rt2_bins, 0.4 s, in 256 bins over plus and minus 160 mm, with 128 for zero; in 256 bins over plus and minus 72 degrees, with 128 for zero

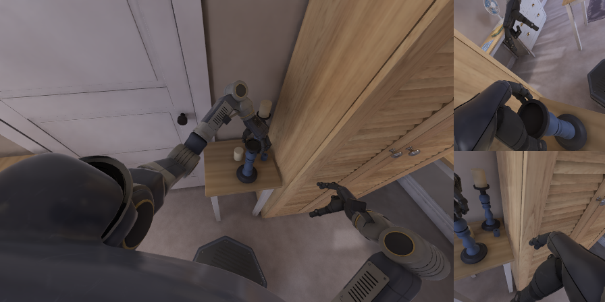R 382 -188 983, 9 49 -87, 98 -18 0, 96, tips 15 -12 123, 23 106 124, 6 106 125, -10 40 66, -22 39 60. L 521 79 985, 1 0 -100, 20 98 0, 76, tips 15 1 124, 24 -89 125, 6 -90 125, -10 -43 56, -22 -41 51. Base. Camera 102 28 1495, 55 23 -80, 39 -92 0

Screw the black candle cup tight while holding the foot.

0 128 128 128 128 128 128 0 128 128 128 128 128 128 128 128 128 128 128 128 128 128 128 128 128 129 128 128 211 41 128 127 128 128 126 128 128 126 128 128 129 132 128 129 132 128 128 128
